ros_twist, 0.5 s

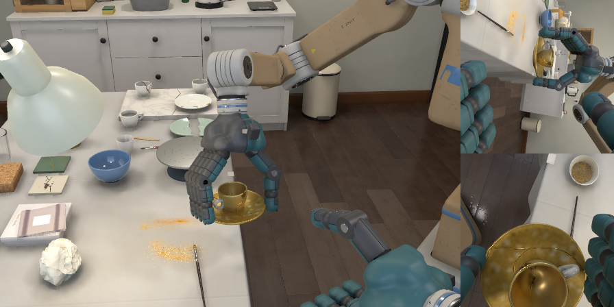R 502 -369 892, 28 31 -91, 86 -50 10, 120, tips 0 -74 181, 43 72 184, 14 72 184, -14 72 184, -43 72 183. L 590 -110 952, -27 -92 -29, -8 -28 96, 110, tips 0 68 181, 43 -68 184, 14 -68 184, -14 -68 184, -43 -68 184. Camera 1091 134 1433, -66 -58 -48, -66 75 0

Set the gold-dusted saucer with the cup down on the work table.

right_twist: {linear: {x: -0.087, y: -0.203, z: -0.088}, angular: {x: -0.02, y: 0.02, z: -0.45}}
right_gripper: {position: 0.105}
right_thumb: {thumb_x: 0.000, thumb_y: 0.000, thumb_z: 0.000}
right_index: {index_x: 0.000, index_y: 0.000, index_z: 0.000}
right_middle: {middle_x: 0.000, middle_y: 0.000, middle_z: 0.000}
right_ring: {ring_x: 0.000, ring_y: 0.000, ring_z: 0.000}
right_little: {little_x: 0.000, little_y: 0.000, little_z: 0.000}
left_twist: {linear: {x: 0.001, y: 0.002, z: 0.000}, angular: {x: 0.00, y: 0.00, z: 0.00}}
left_gripper: {position: 0.156}
left_thumb: {thumb_x: 0.000, thumb_y: 0.030, thumb_z: 0.003}
left_index: {index_x: 0.000, index_y: -0.036, index_z: 0.001}
left_middle: {middle_x: 0.000, middle_y: -0.036, middle_z: 0.001}
left_ring: {ring_x: 0.000, ring_y: -0.036, ring_z: 0.001}
left_little: {little_x: 0.000, little_y: -0.036, little_z: 0.001}
